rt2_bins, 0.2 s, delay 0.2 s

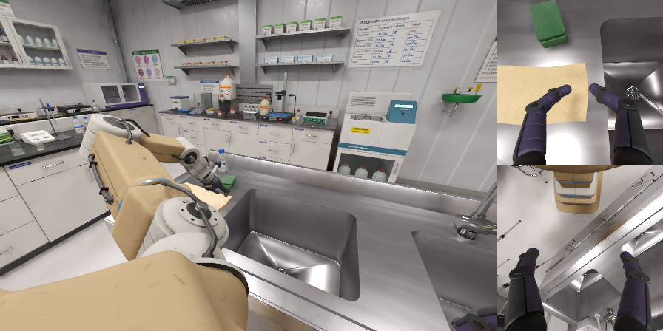R 281 40 305, 0 0 -100, 0 100 0, 126, tips 0 -74 146, 0 74 147. L 158 781 62, 40 39 -83, 71 -71 1, 27, tips 0 23 146, 0 -21 147. Camera 51 91 517, 29 86 -42, 95 -32 0

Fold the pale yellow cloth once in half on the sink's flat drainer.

0 128 128 128 128 128 128 0 128 128 128 128 128 128 128 128 125 128 128 126 200 128 128 128 128 128 128
